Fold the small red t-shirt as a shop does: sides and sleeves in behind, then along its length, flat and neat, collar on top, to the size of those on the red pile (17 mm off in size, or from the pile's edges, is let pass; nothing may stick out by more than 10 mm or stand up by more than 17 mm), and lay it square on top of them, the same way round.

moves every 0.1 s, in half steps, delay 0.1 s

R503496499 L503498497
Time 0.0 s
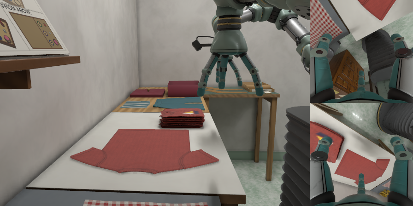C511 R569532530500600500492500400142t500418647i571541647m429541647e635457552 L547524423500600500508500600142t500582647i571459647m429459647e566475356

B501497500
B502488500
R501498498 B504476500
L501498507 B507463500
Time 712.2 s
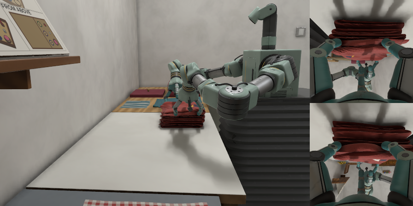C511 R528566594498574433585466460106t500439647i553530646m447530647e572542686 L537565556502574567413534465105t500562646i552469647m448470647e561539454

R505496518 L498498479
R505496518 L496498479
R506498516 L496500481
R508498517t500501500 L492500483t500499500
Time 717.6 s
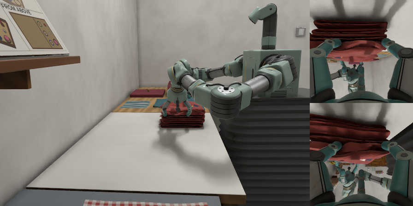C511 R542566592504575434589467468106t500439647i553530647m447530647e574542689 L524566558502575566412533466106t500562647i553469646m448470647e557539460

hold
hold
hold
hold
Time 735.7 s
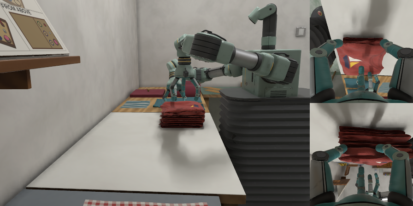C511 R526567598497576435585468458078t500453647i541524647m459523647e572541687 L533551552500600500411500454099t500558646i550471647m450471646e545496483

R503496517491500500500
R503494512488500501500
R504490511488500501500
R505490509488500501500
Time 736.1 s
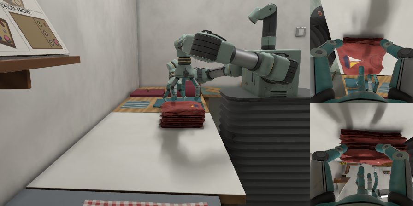C511 R526567601497573432585467460078t500453647i541523647m459523647e576542690 L533551552500600500411500454099t500558646i550471647m450471646e545496483

R505488504489500500500
R503488503491500500500
R504488502491500500500
R504490502491500500500
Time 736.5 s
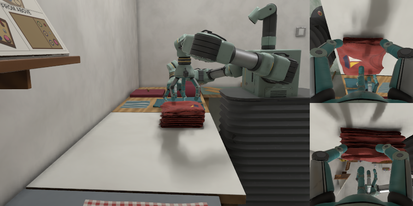C511 R526565602497570429585465462078t500453647i541523647m459523647e577543691 L533551552500600500411500454099t500558646i550471647m450471646e545496483

R504490500
R503494499496500500500
hold
hold
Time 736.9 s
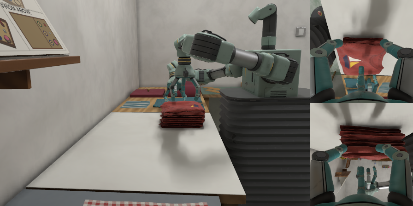C511 R527564602497567426585463463078t500453647i541523647m459523647e579544692 L533551552500600500411500454099t500558646i550471647m450471646e545496483

hold
R503496499
R503494497
R502492495500498500500
R501492492
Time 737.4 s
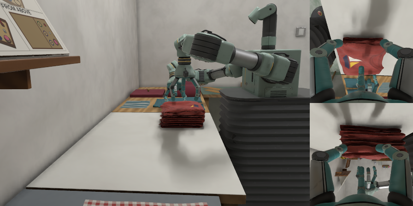C511 R527564602497567426585463463078t500453647i541523647m459523647e579544692 L533551552500600500411500454099t500558646i550471647m450471646e545496483

R501494492
R500494489
R500494489
R501494487
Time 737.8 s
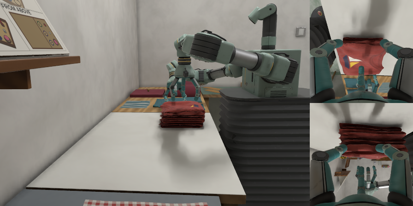C511 R527563601497567425586463464078t500453647i541523647m459523647e578544691 L533551552500600500411500454099t500558646i550471647m450471646e545496483

R501496487
R502496486
R502496486
R501496483
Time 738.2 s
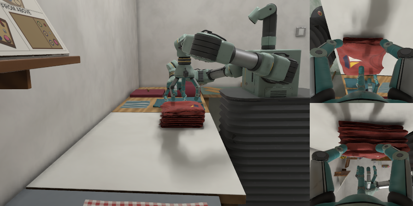C511 R527563599497567425586463464078t500453647i541523647m459523647e576544690 L533551552500600500411500454099t500558646i550471647m450471646e545496483

R501498483
R501498483
R501498483
R501496483
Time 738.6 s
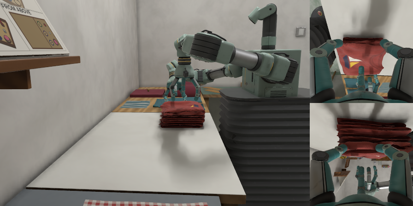C511 R526563597497567426586463464078t500453647i541523647m459523647e575544689 L533551552500600500411500454099t500558646i550471647m450471646e545496483

R501496483
R501498483
R499500482
R499500482
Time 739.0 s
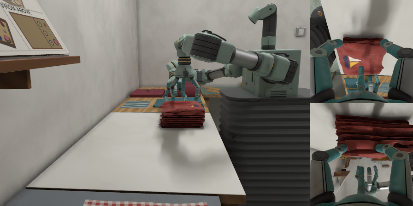C511 R526563594497567425586463464078t500453647i541523647m459523647e574544687 L533551552500600500411500454099t500558646i550471647m450471646e545496483

R499500482
R501500483
R501502483
R503502484
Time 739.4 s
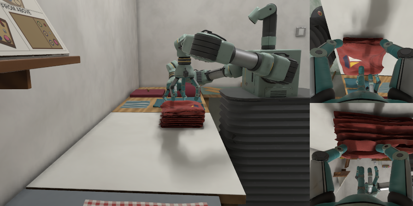C511 R526564592497567425586463464078t500453647i541523647m459523647e572545686 L533551552500600500411500454099t500558646i550471647m450471646e545496483

R502504486
R502504486
R501504487
R501504487i500501500
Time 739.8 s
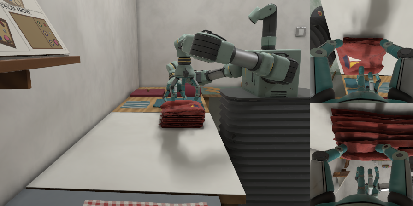C511 R526564590497567426586463464078t500453647i540523647m459523647e571545685 L533551552500600500411500454099t500558646i550471647m450471646e545496483

R500504489
R500502489
R500502489i501500500
R500502489
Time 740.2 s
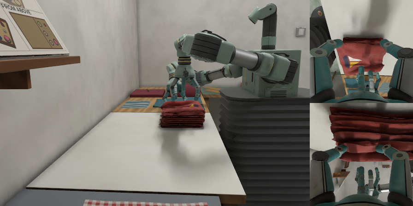C511 R526565589497567426586463464077t500453647i540524647m459523647e570546684 L533551552500600500411500454099t500558646i550471647m450471646e545496483

R502502490i502500500
R501500492
hold
R502500495
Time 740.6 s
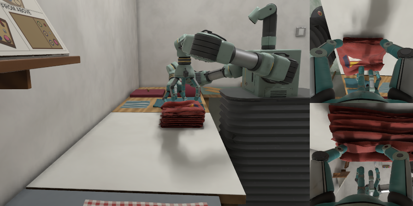C511 R526565588497567426586463464078t500453647i540524646m459523647e570546683 L533551552500600500411500454099t500558646i550471647m450471646e545496483

hold
hold
hold
Ri503500501
hold
hold
Rt500500499
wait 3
R502504496500502500500
R502506496t500499501
R502508496
hold
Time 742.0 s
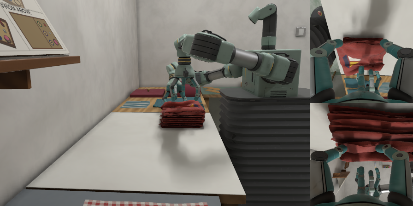C511 R526565588497567426585463463077t500453646i540524647m459523647e570546683 L533551552500600500411500454099t500558646i550471647m450471646e545496483

hold
Ri504500501
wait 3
Ri505500501
Ri505499501
R503502497t500498501i505499500
R503498497i506499500
R503496497
R502492496t500498500
R500490500
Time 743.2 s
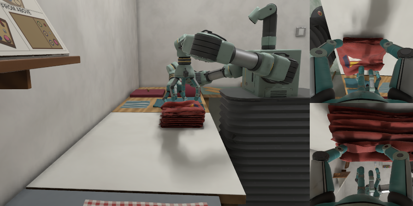C511 R526565588497567426585463463078t500453647i541523646m459523647e570546683 L533551552500600500411500454099t500558646i550471647m450471646e545496483

R498488504
R495488506
R492488508
R490488507t500501499i498500500m502499499
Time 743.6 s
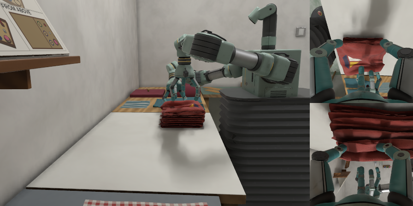C511 R525564588497567426585463463081t500452647i545523647m459523647e570545683 L533551552500600500411500454099t500558646i550471647m450471646e545496483

R490490507t500506499i491498499m507496499
R489492506t500510499i486495499m512493498
R488494503t500510499i487494498m511494498
R486496502i492496499m507496499
